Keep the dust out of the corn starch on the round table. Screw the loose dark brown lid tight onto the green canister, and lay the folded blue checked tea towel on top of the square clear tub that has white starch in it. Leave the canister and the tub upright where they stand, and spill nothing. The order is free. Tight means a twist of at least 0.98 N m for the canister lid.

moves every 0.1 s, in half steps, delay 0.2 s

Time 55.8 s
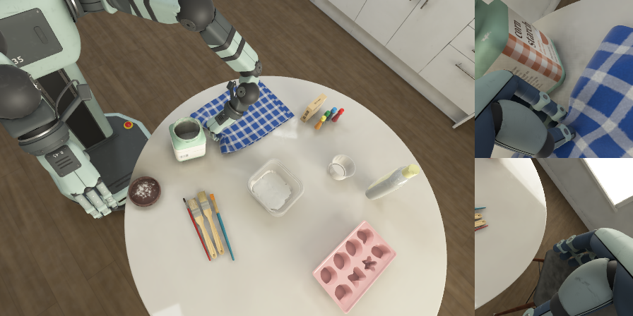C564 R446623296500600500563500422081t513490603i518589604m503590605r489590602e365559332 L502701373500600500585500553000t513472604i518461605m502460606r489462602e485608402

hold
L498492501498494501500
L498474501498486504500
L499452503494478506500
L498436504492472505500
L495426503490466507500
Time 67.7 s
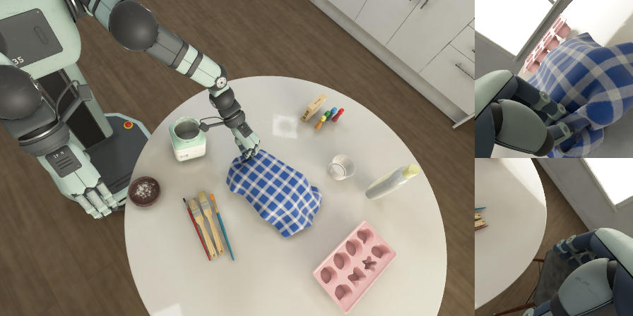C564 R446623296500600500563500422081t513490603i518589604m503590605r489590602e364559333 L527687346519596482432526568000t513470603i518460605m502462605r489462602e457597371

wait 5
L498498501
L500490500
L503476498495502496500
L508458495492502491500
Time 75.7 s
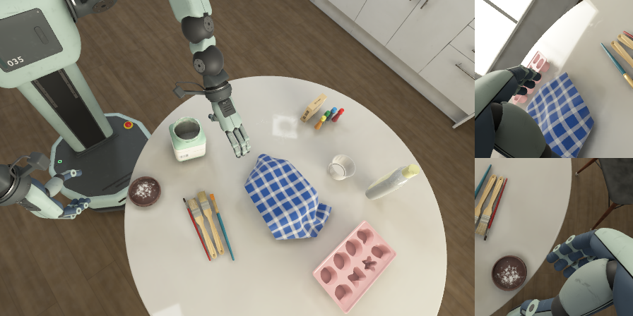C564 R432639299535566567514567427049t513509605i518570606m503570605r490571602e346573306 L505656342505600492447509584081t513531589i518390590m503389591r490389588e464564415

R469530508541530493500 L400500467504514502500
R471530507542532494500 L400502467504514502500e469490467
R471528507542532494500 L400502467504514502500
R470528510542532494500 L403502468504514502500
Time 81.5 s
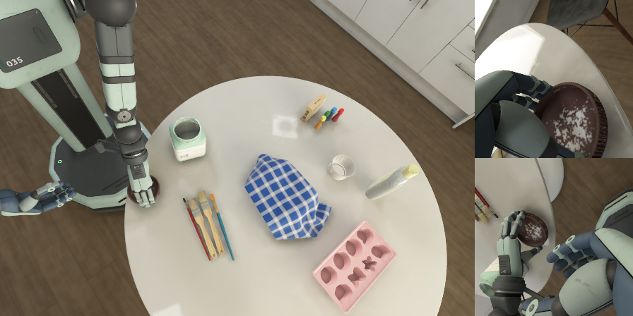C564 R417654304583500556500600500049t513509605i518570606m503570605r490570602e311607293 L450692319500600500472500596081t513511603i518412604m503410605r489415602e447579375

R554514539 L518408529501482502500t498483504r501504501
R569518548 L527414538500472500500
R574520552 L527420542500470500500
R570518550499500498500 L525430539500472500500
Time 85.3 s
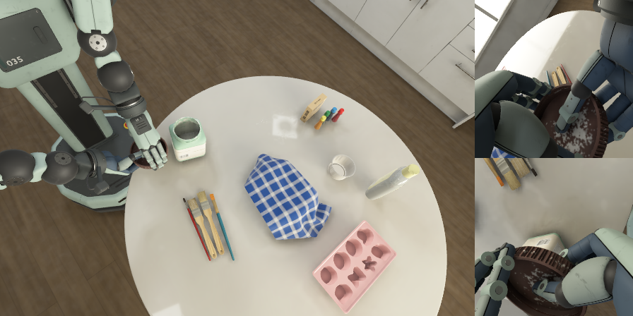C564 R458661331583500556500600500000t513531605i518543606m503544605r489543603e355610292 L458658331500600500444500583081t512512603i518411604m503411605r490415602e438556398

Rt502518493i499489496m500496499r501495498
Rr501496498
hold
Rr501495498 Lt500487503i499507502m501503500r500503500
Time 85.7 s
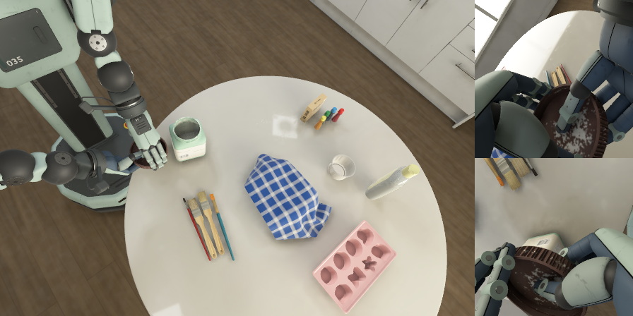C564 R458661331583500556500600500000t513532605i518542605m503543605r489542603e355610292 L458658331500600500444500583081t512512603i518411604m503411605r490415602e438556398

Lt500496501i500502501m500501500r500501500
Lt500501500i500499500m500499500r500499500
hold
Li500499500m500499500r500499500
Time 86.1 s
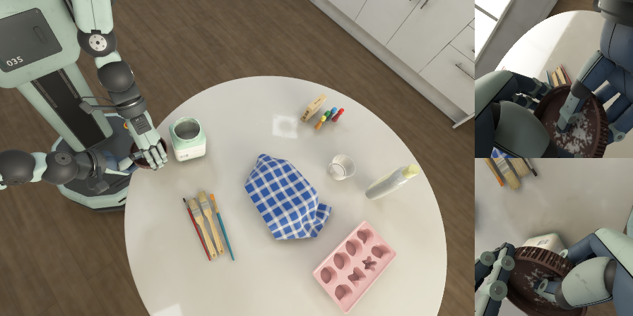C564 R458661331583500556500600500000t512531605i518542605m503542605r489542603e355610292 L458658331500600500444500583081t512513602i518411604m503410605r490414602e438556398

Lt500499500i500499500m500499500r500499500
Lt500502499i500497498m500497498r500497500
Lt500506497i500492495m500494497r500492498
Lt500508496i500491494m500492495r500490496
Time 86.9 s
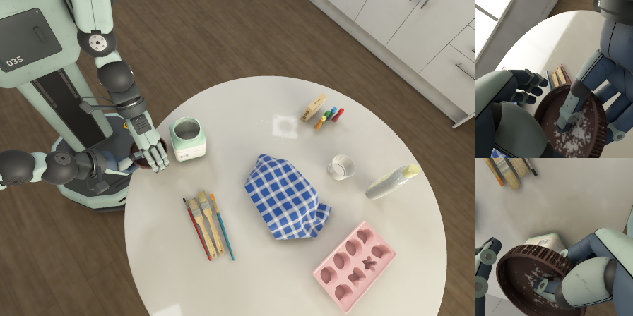C564 R458661331583500556500600500000t513531605i518542605m503542604r489540603e355610292 L458658331500600500444500583081t512522597i518399597m503399599r489402597e438556398

hold
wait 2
L499496503
L498482504
R499500503499500498500 L495464508
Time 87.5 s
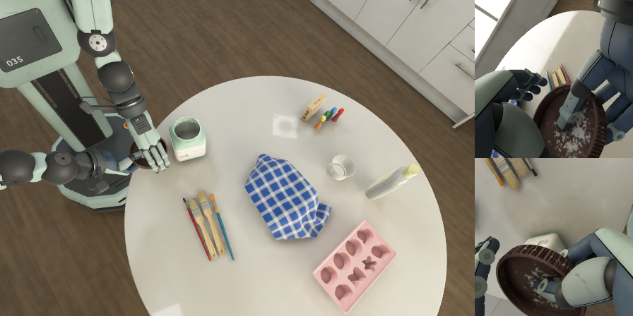C564 R458661331583500556500600500000t513531605i518542605m503542604r489540603e355610292 L458658331500600500444500583081t513523596i518399597m503398598r489398595e438556398

R498498504490500492500 L492444510
R497498502476500485500 L492434513
R498498501459500474500 L489454519
R500500500448500464500 L485482524
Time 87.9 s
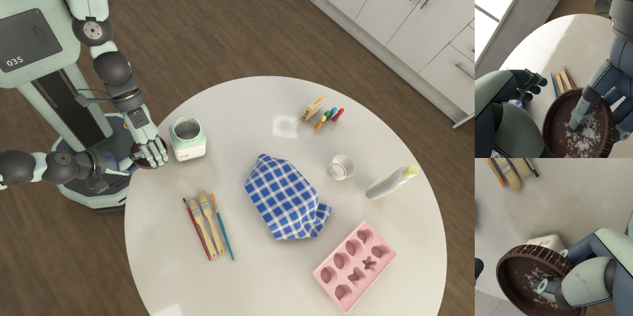C564 R458661331583500556504600494000t513531605i518542605m503542604r489540603e354610292 L457649332500600500444500583081t513523596i518399597m503398598r489398595e435551406

R500500500441500457500 L489496516
R498500501437500455500 L496500505
R498500501436502456500e497542495
R499500503436502456500
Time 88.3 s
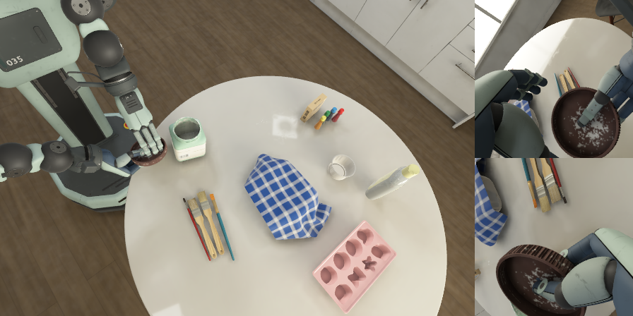C564 R458661331583500556530584456000t513531605i518542605m503542604r489540603e353612291 L455645336500600500444500583081t513523596i518399597m503398598r489398595e433550410

R498498504436500456500
R498498504436500456500
R498500501435500454500t501518493r501496498e515582512
R498500501434500452500
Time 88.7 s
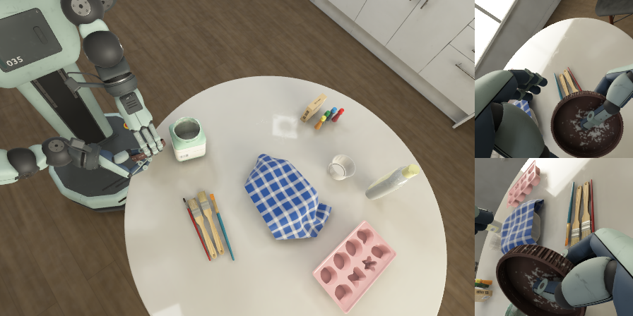C564 R458661331583500556551541424000t513531605i518542605m503542604r489540603e354625291 L455645336500600500444500583081t513523596i518399597m503398598r489398595e433550410

R499498503434500452500
R499496503435500454500
R498498504435500454500
R499498506435498454500e522550526
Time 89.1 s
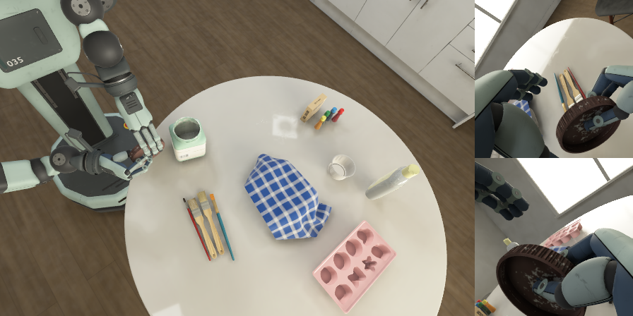C564 R458662331583500556555490417000t513531605i518542605m503542604r489540602e358637294 L455645336500600500444500583081t513523596i518399597m503398598r489398595e433550410

R499496506436498453500e506558527
R498496504436500453500e494564528
R498500501435500454500e493562530
R498500501437500458500e501552531
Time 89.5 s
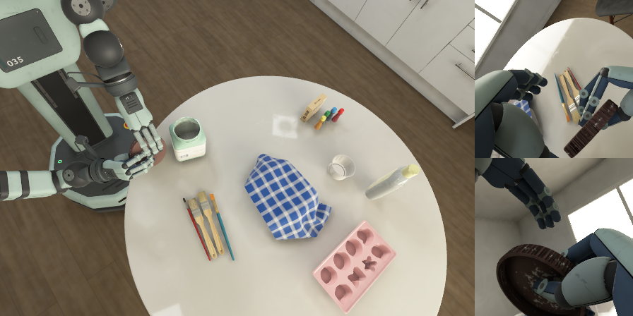C564 R458661331583500556540430441000t513531605i518542605m503542604r489540602e361651301 L455645336500600500444500583081t513523596i518399597m503398598r489398595e433550410

R499500503441500460500e512540530
R499500503444500462500e517532530
R499498503457500471500
R497498502473500480500
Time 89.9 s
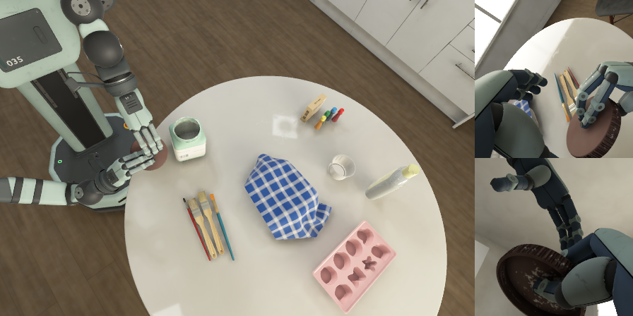C564 R458662331583500556513403482000t513531605i518542605m503542604r489540602e362660307 L455645336500600500444500583081t513523596i518399597m503398598r489398595e433550410

R498498504486498490500
hold
hold
hold
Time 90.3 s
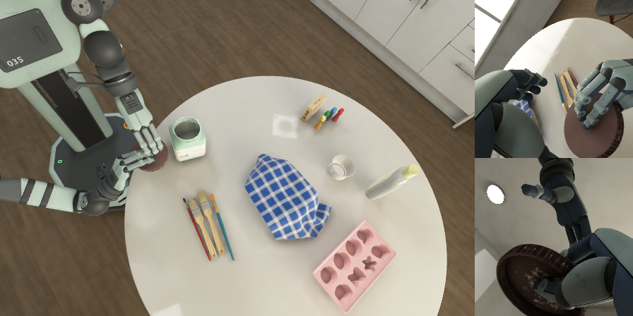C564 R458662331583500556500400500000t513531605i518542605m503542604r489540602e365662310 L455645336500600500444500583081t513523596i518399597m503398598r489398595e433550410

hold
R497496502498500494500e498514511 L502512499t500498501i500502501m500502501r500501501
R497498502495500489500e501522521 L507528493t500497502i500501500m500501500r500503502
R498500501495500489500 L510546486t500494503i500503502m500502501
R498500501495500489500 L514556484t500498501m500502502
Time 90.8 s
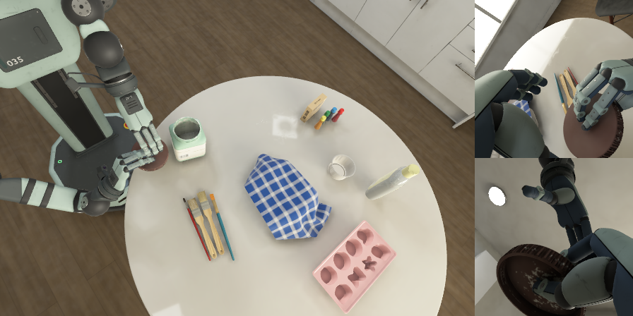C564 R458661331583498556497400501000t513531605i518542605m503542604r489540602e365664311 L456647335500600500444500583081t513522597i518400597m503399598r489399595e435551407

L510554489t500497501i500501501m500501501
L504546495t500502499
L499536498t500501500i500502501m500501500
L498528501t500495502i500505502m500503501
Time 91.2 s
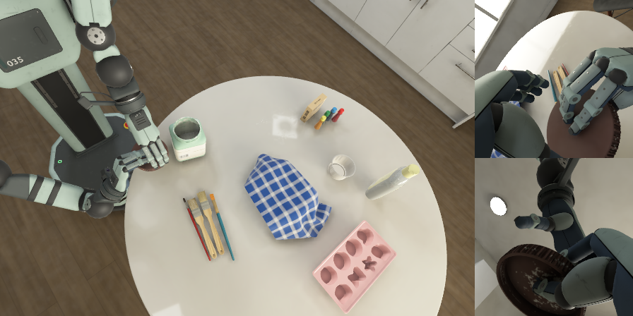C564 R458662331582495556492400503000t513531605i518542605m503542604r489540602e367666314 L458659332500600500444500583081t512518599i518402599m503400599r489401597e439556397

L498516501t500501500i500501500m501500500
Li500498499m500500501
hold
hold
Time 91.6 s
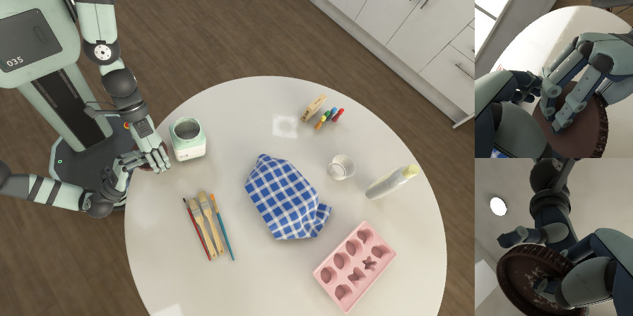C564 R458662331582495556491400503000t513531605i518542605m503542604r489540602e367666314 L458664332500600500444500583081t512517599i518404600m504402600r489401597e440558394

Rt500518493i498489495r501496498
hold
R497498502
Ri502489496
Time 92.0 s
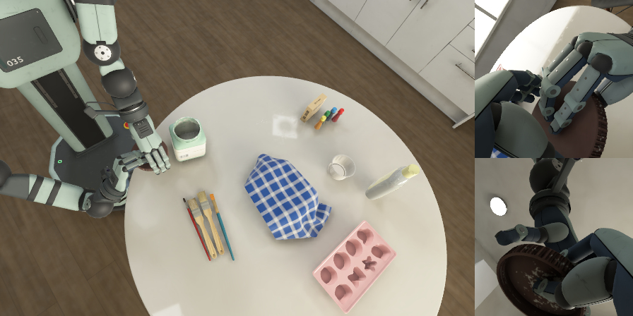C564 R458662331582495556491400503000t512531605i516542605m503542604r489539602e367666314 L458664332500600500444500583081t512520598i518402599m503401600r489401597e440558394

hold
hold
Ri498487494r501498499 Lt500496502i500502502m500504502r500503502
Lt500493504i500506504m500508504r500506504
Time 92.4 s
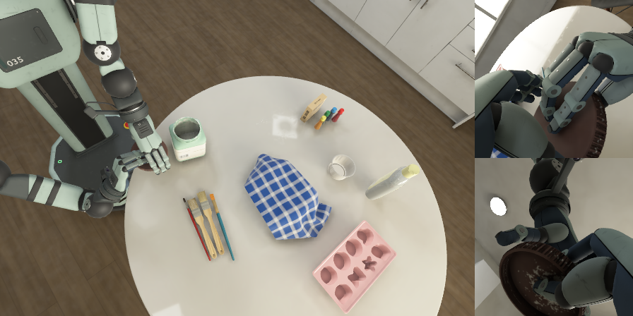C564 R458662331582495556491400503000t513532605i518543606m503541604r489538602e366666314 L458664332500600500444500583081t512520598i518402599m503401600r489401597e440558394

Lt500490505i500509505m500510504r500509505
Lt500490504i500511505m500511503r500511504
Lt500499500i500511503m500511501r500511502
Lt500497501i500501500m500501500r500506500
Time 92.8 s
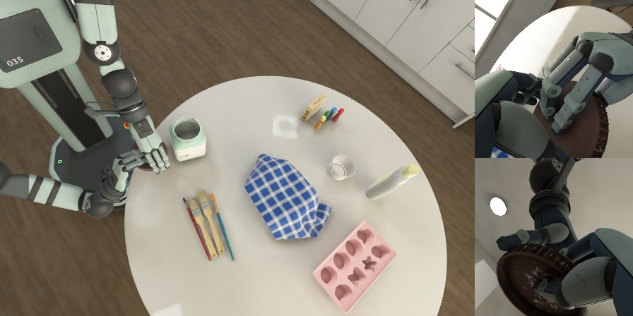C564 R458662331582495556491400503000t513531605i519542605m503541604r490539602e366666314 L458664332500600500444500583081t512515602i518407603m503409604r489407600e440558394

Lt500487504i499502501m500501501
Lt501478506i499505502m500502501
Lt501475505i499511503m500506501r500504501
Lt500477504i499513503m501508500
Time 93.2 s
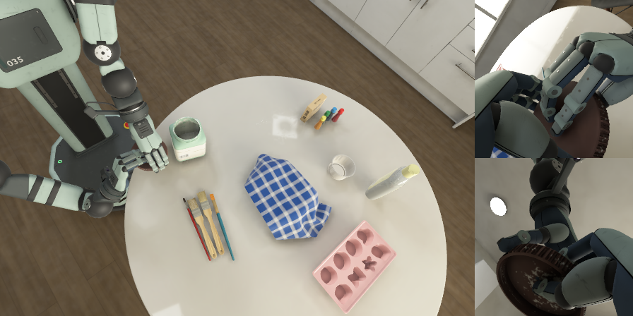C564 R458662331582495556492400503000t513531605i519542605m503541604r490539602e366666314 L458664332500600500444500583081t513513602i518409603m503412605r489415602e440558394

Lr501505501
Lt499478504m501507501
Li499510503
hold
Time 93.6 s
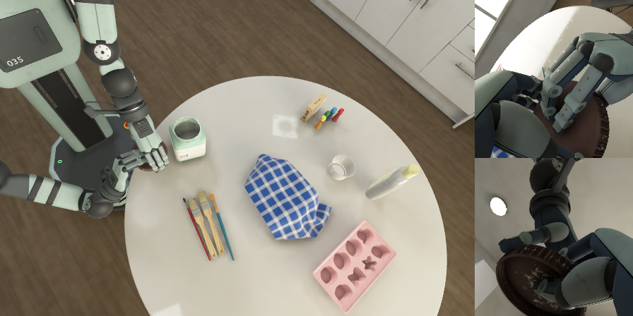C564 R458662331582495556491400503000t513531605i519541605m503541604r490540602e366666314 L458664332500600500444500583081t513512603i518411604m503412605r489416602e440558394

hold
Rt500510497i498494498m500499499r500499499
Rt499500500i500499500m500499500r500500501
Rt500499500i500501500m500501500r500501500
Ri501503501
Rt500500499i500502500m500502500r500502499
Ri501504500m500502500r500502500
Rt500497499i501506499m500506500r500505500
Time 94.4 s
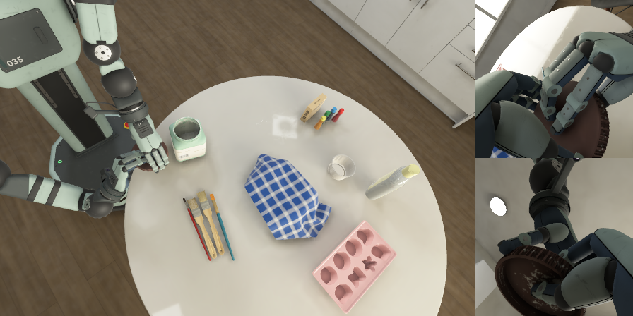C564 R458662331582495556491400503002t513528605i519543606m503542604r490540602e366666314 L458664332500600500444500583081t513512603i518410604m503412605r489416602e440558394

Rt500493500i500513501m500510501r500512501
Rt500489499i499512500m500511501r500516501
Rt500490500i499512500m500512501r500511500 Lt498478504
Rt500492500i499510500m500511500r500510499
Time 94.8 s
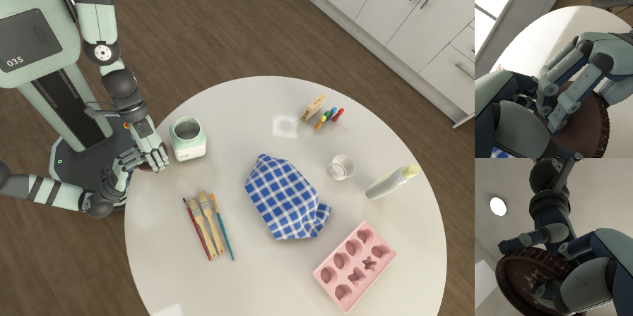C564 R458662331582495556491400503016t512523605i520552606m503550605r490549603e366666314 L458664332500600500444500583081t513512603i518410604m503412605r489415602e440558394

Rt500497500m500508500r500508499
Ri499503500r500506500
hold
hold
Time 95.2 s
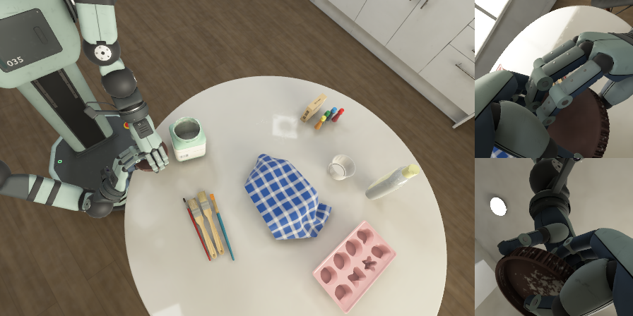C564 R458662331582495556491400503036t512515604i518563606m503563605r490563602e366666314 L458664332500600500444500583081t512512603i518410604m503412605r489415602e440558394

hold
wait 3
R499500503e494506502
R499502503
R497502502
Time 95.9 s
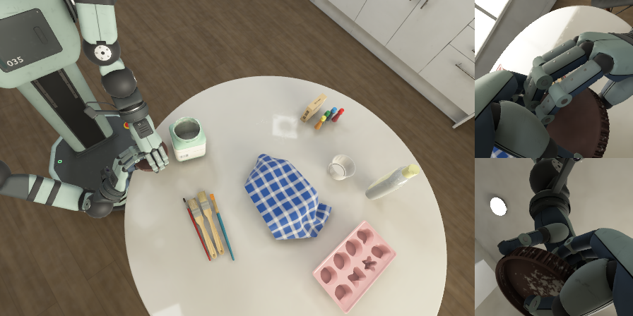C564 R458662331582495556491400503036t512515604i518563605m503563605r490564602e366666314 L458664332500600500444500583081t512512603i518410604m503412605r489415602e440558394

R497504502
R498506501
R498504501
R498504504
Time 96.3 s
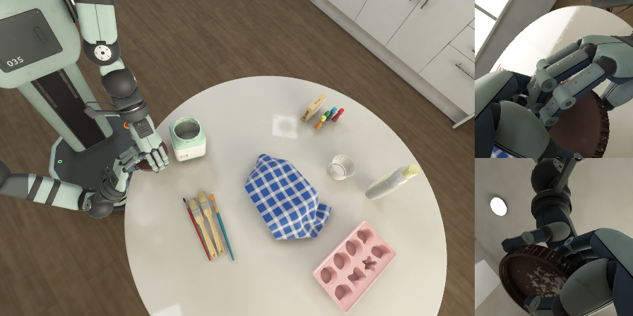C564 R458663331582495556491400503036t512515604i518563605m503563605r490564602e366667315 L458664332500600500444500583081t512512603i518410604m503412605r489415602e440558394

R492504498 Lt500479504r501506501
R482502490
R467500478
R451500468
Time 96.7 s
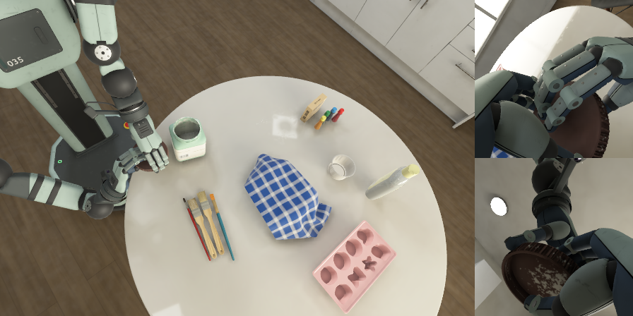C564 R456664330582495556491400503036t512515604i518563605m503563605r490564602e365668315 L458664332500600500444500583081t512512603i518410604m503412605r489416602e440558394

R441500464e445502474
R440500463e440504477
R449500469e454504487
R465500480500500500500 L499498503
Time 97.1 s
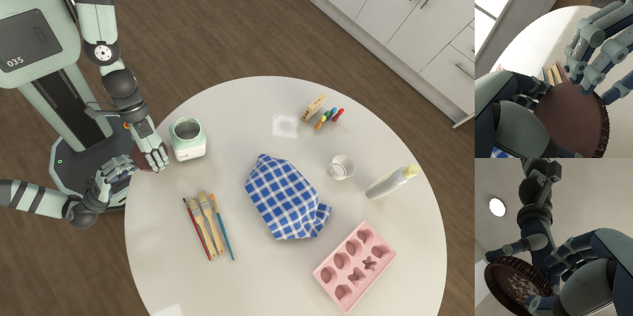C564 R446665323582495556492400504036t512515604i518563605m503563605r490564602e357668311 L458664332500600500444500583081t512512603i518410604m503412605r489416602e440558394

R479498490
hold
hold
R499498503
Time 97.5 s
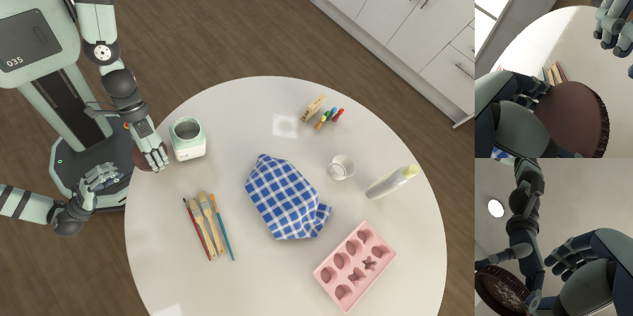C564 R439665319583495556492400503036t512515604i518563605m503563605r490564602e349668308 L458664332500600500444500583081t512512603i518410604m503412605r489416602e440558394

hold
Rt500499501i500503500m500501500
Rt500488501i500515499m500508500r500503500
Rt498472497i500531494m500523498r500513500
Rt500465491i500538487m500537491r500531495
Rt501469486m500535487r500537488
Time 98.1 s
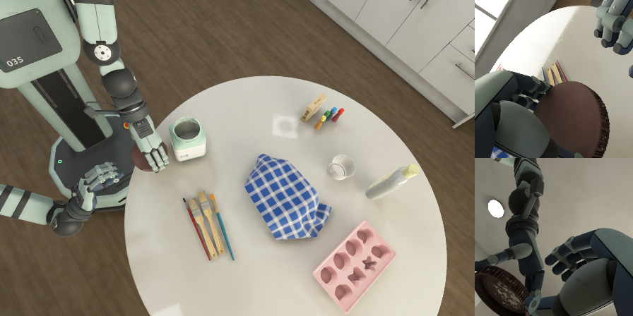C564 R439665319582495556492400503043t512511605i518569605m503566605r490565602e349668308 L458664332500600500444500583081t512512603i518410604m503412605r489416602e440558394

Rt500480487i500517490r500529488
Rt501490491m500511492
Rm500505497r500508495
hold
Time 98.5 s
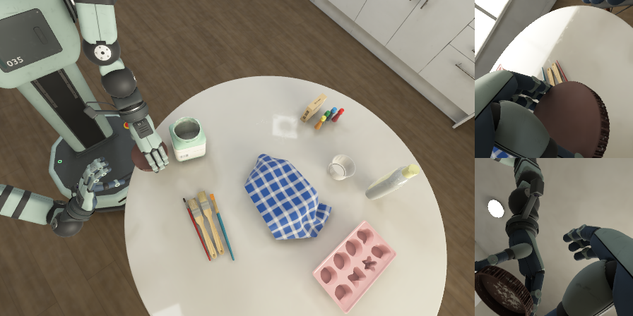C564 R439665319583495556492400503081t512471592i518608592m503607593r489605592e349668308 L458664332500600500444500583081t512512603i518410604m503412605r489416602e440558394

R500500504503502501500t500503503i500496503m500497503r500499501 L502498503500496500500
R501502509509502506500t500503502m500499500 L507496510500490500500
R503506515516504511500t500501501i500497502m500499501r500499501 L511492517498482501500
R506510520521506515500t500500501i500498501r500499501 L515490524498472501500
